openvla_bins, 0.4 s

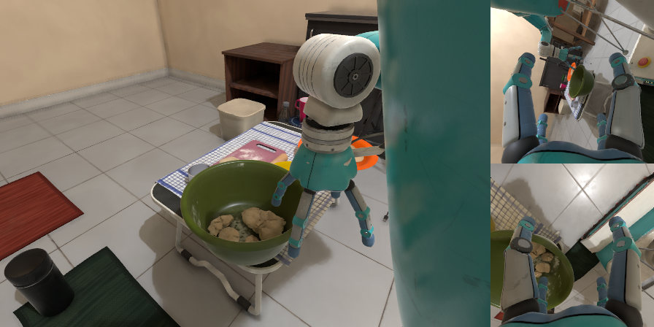R 109 82 378, 7 85 52, -62 44 -65, 126, tips 0 -73 123, 72 0 123, 0 72 123, -72 0 123. L -250 125 78, 83 -15 54, 45 76 -47, 126, tips 0 73 123, 73 0 123, 0 -73 123, -73 0 123. Head -52 34. Camera 698, 0 -83 -56

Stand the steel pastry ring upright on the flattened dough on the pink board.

128 128 128 128 128 128 255 128 128 128 128 128 128 128 128 128 128 128 128 128 128 128 128 128 128 255 128 128 128 128 128 128 128 128 128 128 128 128 128 128
